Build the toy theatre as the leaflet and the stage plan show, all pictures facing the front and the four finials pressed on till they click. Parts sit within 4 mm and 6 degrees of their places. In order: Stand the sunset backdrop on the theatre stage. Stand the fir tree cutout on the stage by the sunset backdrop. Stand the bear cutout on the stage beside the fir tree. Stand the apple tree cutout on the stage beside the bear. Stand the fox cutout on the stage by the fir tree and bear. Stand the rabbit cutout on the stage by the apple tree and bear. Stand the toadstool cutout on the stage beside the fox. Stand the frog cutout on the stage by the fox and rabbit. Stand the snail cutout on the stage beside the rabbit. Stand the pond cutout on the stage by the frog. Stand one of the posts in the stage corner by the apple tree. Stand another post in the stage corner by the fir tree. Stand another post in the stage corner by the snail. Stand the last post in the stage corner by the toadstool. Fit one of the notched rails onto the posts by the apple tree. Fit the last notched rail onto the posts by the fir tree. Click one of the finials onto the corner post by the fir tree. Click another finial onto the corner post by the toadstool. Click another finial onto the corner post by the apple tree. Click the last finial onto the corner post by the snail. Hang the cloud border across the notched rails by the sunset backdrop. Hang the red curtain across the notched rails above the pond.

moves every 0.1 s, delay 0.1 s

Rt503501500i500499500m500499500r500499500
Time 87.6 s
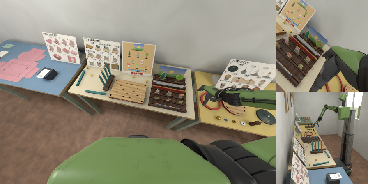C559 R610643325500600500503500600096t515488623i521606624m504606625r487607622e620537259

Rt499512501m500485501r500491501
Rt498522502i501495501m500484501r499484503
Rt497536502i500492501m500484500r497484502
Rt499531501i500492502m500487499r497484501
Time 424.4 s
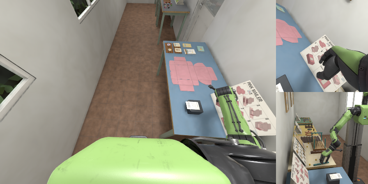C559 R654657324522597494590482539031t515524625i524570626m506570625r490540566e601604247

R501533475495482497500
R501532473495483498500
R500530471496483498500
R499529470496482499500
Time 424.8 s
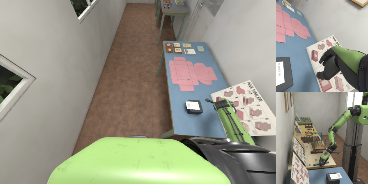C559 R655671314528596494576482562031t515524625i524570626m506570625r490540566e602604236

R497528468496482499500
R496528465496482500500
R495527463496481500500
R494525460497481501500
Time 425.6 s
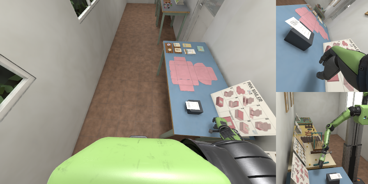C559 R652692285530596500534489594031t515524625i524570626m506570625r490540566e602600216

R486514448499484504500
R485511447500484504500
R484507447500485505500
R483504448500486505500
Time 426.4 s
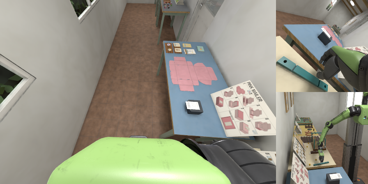C559 R640700245517598509494491599031t515524625i524570626m506570625r490540566e600595200

R496499489500498501500
R497499494
R498499497500499500500
R498499498
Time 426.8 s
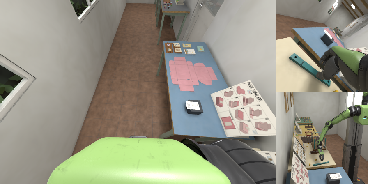C559 R638700239515598511491491599031t515524625i524570626m506570625r490540566e599594198

hold
hold
R500500500
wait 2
R500499504
R500498508
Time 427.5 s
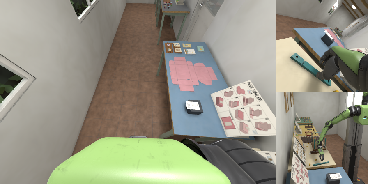C559 R637700238515598511490491599031t515524625i524570626m506570625r490540566e599594198

R500498507
hold
hold
R499500500
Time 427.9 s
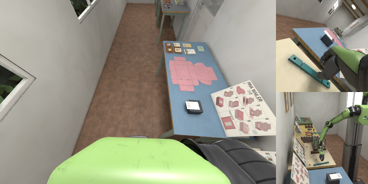C559 R637699240515598511490491599031t515524625i524570626m506570625r490540566e599593198

R499505500e500505500
R499513500e500514500
R500522500e498522500
R501526500e498526501
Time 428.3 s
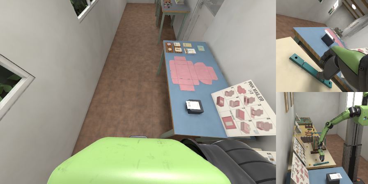C559 R637699240515598511490491599031t515524625i524570626m506570625r490540566e599593198

R501526500e499526501
R501521501e502521500
R500513501e502513500
hold
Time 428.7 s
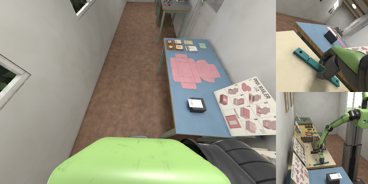C559 R637699241515598511490491599031t514524625i524570626m506570625r490540566e599593198

hold
Rt501499500
hold
Rt501499499
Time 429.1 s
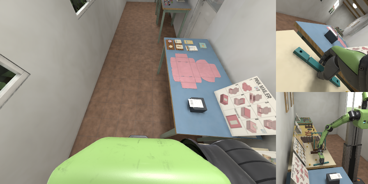C559 R638699241515598510490491599031t514524625i524570626m506570625r490540566e600593198

Rt501506500i500494500m500495500
Rt501505500
Rt501504500i500494500m500495500
Rt501505500i500493500m500494500
Rt501505500i500493500m500495500
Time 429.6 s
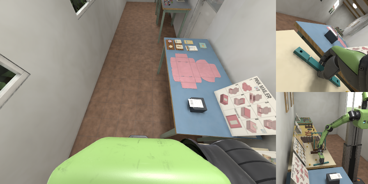C559 R637699240515598510490491599022t514528624i524564626m506565626r490540566e600593198

Rt501500500i500498500m500494500
Rt501505499i499496499m500498499
R500501500t502513496i499493497m500495497r500500498
Rt502521494i498489496m500493496r500500497
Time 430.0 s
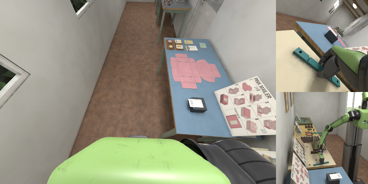C559 R638699241515598510490491599019t514527625i524561626m506561626r490540566e600593198

Rt502522493i498489496m499491496
Ri498489496r500500497
R499498500r500500497
R500491500e500492500
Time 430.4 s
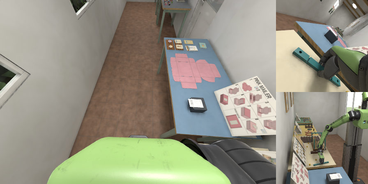C559 R637699240515598510490491599017t514529624i524560626m506561625r490540562e599594198

R500483500t503521493r500501497e500483500
R499475500e502476500
R499472500e502473499
R499473500r500501497e501474500
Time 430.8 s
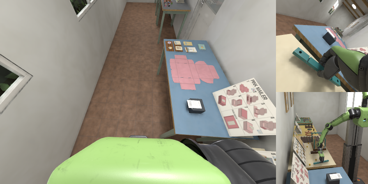C559 R637699241515598511489491599017t514529624i524560626m506561625r490541559e599595198

R499479500e498480500
R499488500
hold
hold
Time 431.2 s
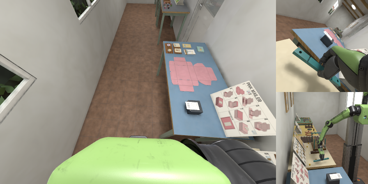C559 R637699240515598511490491599017t514529624i524560626m506561625r490542556e599593198

hold
hold
R499499501
R497496511500501501500
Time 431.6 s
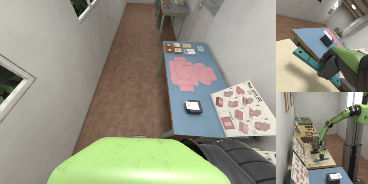C559 R637699241515598511490491599017t514529624i524560626m506561625r490542556e599593198

R494491523499502503500
R491486536498502504500
R487482545497503504500
R484479548496503503500
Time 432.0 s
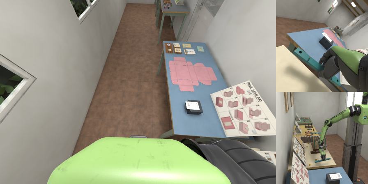C559 R634695252511599508492493599017t514529624i524560626m506561625r490542556e603590199

R482477547496503502500
R480475545497504502500
R479473544498504501500
R478472542498504500500
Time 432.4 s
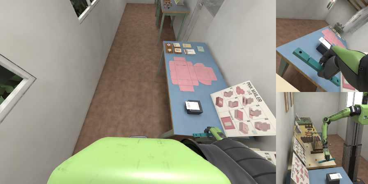C559 R627685271508600502498498600017t514529624i524560626m506561625r490542556e611580205

R477471539498504500500
R475470538498504499500
R474468537499504498500
R473466535500504498500
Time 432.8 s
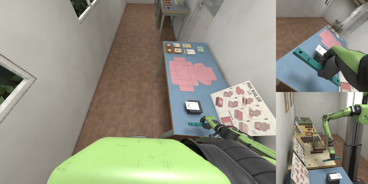C559 R617673287509600499504501600017t514529624i524560626m506561625r490542556e617572214

R473464531501504497500
R473463528503504497500
R474463525504505497500e506481525
R478466521504504497500e505481525
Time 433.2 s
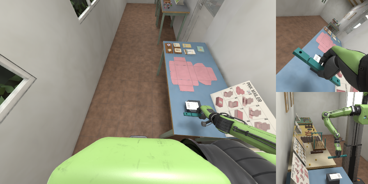C559 R606659299513599500510498599017t514529624i524560626m506561625r490542556e622563225

R482472516503503497500e504483522
R487480511503502498500e502488515
R491486507
R495491503
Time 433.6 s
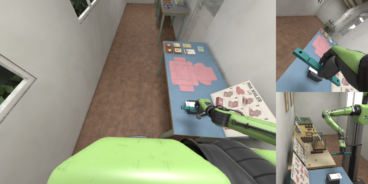C559 R600648305517599503514494599017t514529624i524560626m506561625r490542556e624556234

R497494502501500500500e500497503
R498497501e500500501
R498499501e500501502
R499499501e500500502
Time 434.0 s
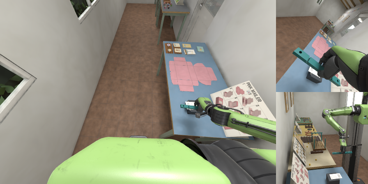C559 R598646306517598504515493599017t514529624i524560626m506561625r490542556e624554236

Re500500501
hold
hold
B500500505
B500500519
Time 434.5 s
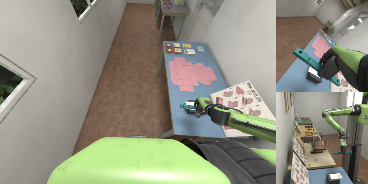C559 R598646307517598505515493599017t514529624i524560626m506561625r490542556e624554236

B500500538
B500500551
R498499502 B500500553
B500500542
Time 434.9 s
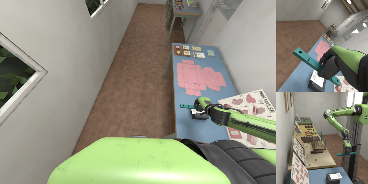C559 R598646307517599505515493599017t514529624i524560626m506561625r490542556e624554233

B500500523
R501500498 B498500506
R501500497 B493500499
B486500499
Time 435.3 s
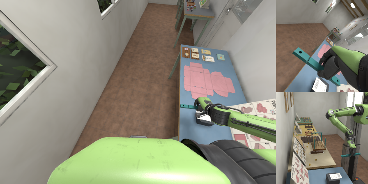C559 R598646306517598504515493599017t514529624i524560626m506561625r490542556e624554236

B480500499
B473500499
B467500499
B460500500
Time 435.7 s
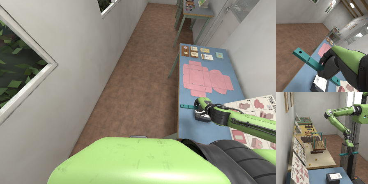C559 R598646306517598504515493599017t514529624i524560626m506561625r490542556e624554237

B455500500
B449500500
B444500500
B440500500
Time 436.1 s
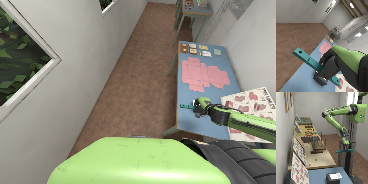C559 R598646306517599504515493599017t514529624i524560626m506561625r490542556e624554238

B437500500
B433500500
B429500500
B427500500
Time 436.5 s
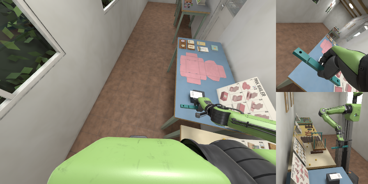C559 R598646306517598504515493599017t514529624i524560626m506561625r490542556e624554239

B425500500
B424500500
B423500500
B424500500
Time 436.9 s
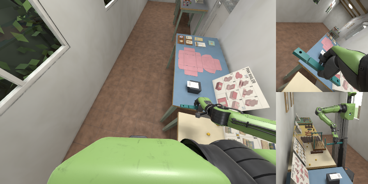C559 R598646306517598504515493599017t514529624i524560626m506561625r490542556e624554240

B424500500
B424500500
R500500500 B426500500
B429500499
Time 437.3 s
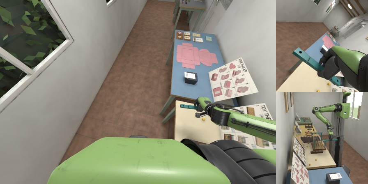C559 R598646306517598504515493599017t514529624i524560626m506561625r490542556e624554240

B433500499
B436500500
B439500500
B444500500
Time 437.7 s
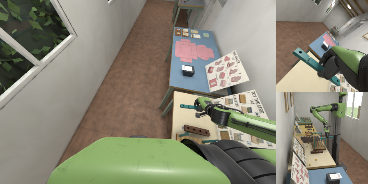C559 R598646307517598505515493599017t514529624i524560626m506561625r490542556e624554239

B449500500
B454500500
B459500500
B465500500
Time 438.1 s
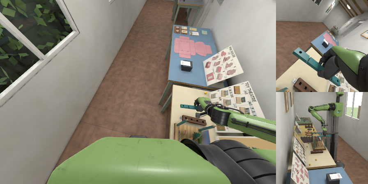C559 R598646307517598505515493599017t514529624i524560626m506561625r490542556e624554239

B471500500
B478500500
B485500500
B492500500
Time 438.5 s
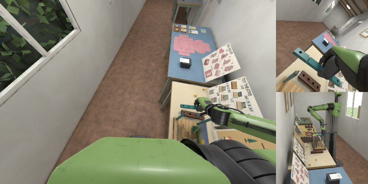C559 R598646307517598505515493599017t514529624i524560626m506561625r490542556e624554237

B497500496
B500500484
B500500469
R500500499500501500500 B500500462
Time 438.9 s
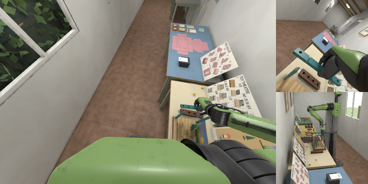C559 R598646306517598504515493599017t514529624i524560626m506561625r490542556e624554237

R501499497 B500500470
hold
R499499502
hold
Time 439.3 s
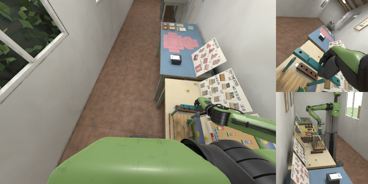C559 R598646307517599505515493599017t514529624i524560626m506561625r490542556e623554237

hold
hold
hold
hold
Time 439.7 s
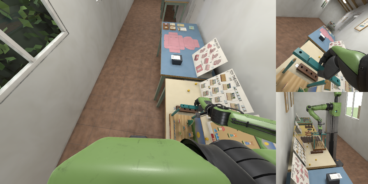C559 R598646306517599504515493599017t514529624i524560626m506561625r490542556e624554236

hold
hold
R500499503
R502497504i498488496r500501500
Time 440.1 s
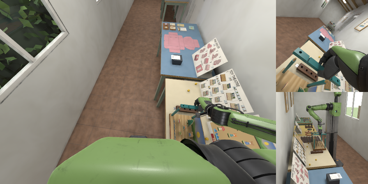C559 R598646306517599504515493599017t514529624i524560626m506561625r490542556e624554236

R502497504
R501498503
R501499502
hold
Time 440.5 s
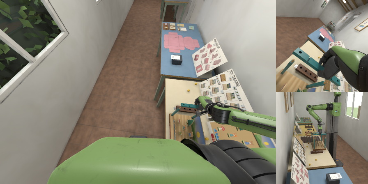C559 R599645308517598504515493599017t514529624i524560626m506561625r490543556e624551239

R501500500500499500500
R500500500
hold
hold
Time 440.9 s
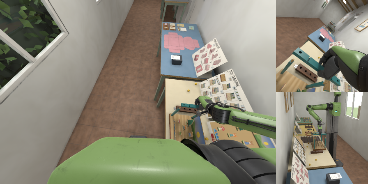C559 R599645308517599504515493599017t514529624i524560626m506561625r490543556e624551239

hold
hold
hold
R499499500
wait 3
R500502500e500504500
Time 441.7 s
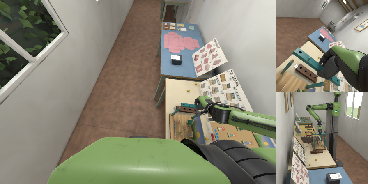C559 R599645308517599504515493599017t514529624i524560626m506561625r490543556e624551239

R500509500e500510500
R500517500e500518499
R499523501e500524498
R499523501e500523500
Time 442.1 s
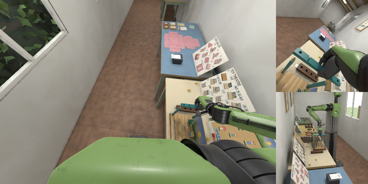C559 R599645308517599505515493599017t514529624i524560626m506561625r490543556e624550239

R499518501e500517503
Re500508504
hold
R500499499
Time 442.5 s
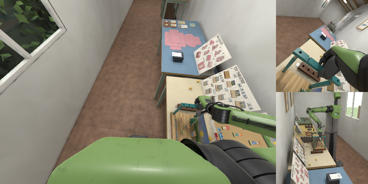C559 R599645309517598505515493599017t514529624i524560626m506561625r490543556e624551240

hold
hold
hold
hold
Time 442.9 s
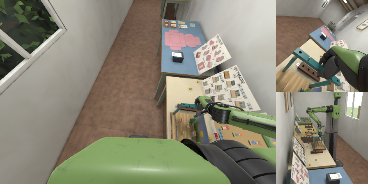C559 R599645308517598504515493599017t514529624i524560626m506561625r490543556e624551240

R499501500
R499502500
R500503500
R500503500
R500504500e500505500
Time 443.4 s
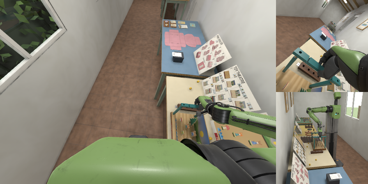C559 R599645308517599504515493599017t514529624i524560626m506561625r490543556e624551239

R499504500e500505501
R499504501e500505501
R500504500e500505501
R500505500e500505500
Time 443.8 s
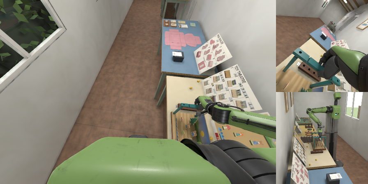C559 R599645308517598505515493599017t514529624i524560626m506561625r490543556e624551239

R500505500e500506500
R499505500e500505500
R499504500e500505501
R500503500e500504500
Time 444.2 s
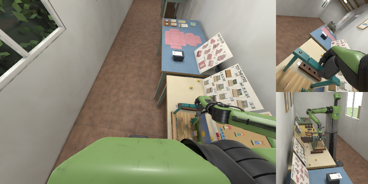C559 R599645308517598505515493599017t514529624i524560626m506561625r490543556e624551239

R500503500e500503500
Re500503500
R499502500
hold
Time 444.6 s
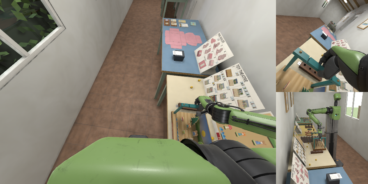C559 R599645308517598505515493599017t514529624i524560626m506561625r490543556e624551239

hold
R500500500
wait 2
Rt504521493i497487495m501492497
Rt502512497i498493498m500495499
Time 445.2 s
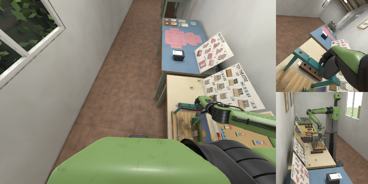C559 R599645308517598504515493599017t514529624i523560626m507561625r490543556e624551240

Rt500501500i500499500m500499500
Rt500499500i501501500m499501500
Rt500498500i501502500m499503500
Rt500497500i500504500m499504500
Rt500494500i500509500m500507500r500499502
Rt501496500r500499505
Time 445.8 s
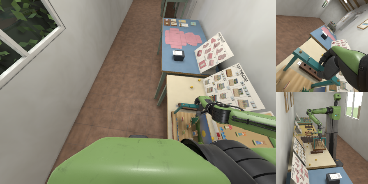C559 R599645308517598504515493599023t514526624i524563626m505564626r490543556e624551240

Rt501499500i500505500r500499505
Rr500499505
Rr500499505
Rr500499504
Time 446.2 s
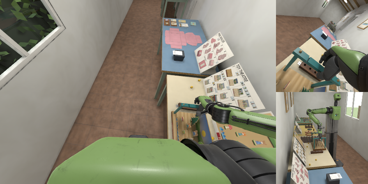C559 R599645308517598504515493599032t515523625i524571626m506570626r490542561e624551240

Rm501500500r500499503
hold
hold
R500498500
R500492500e500493499
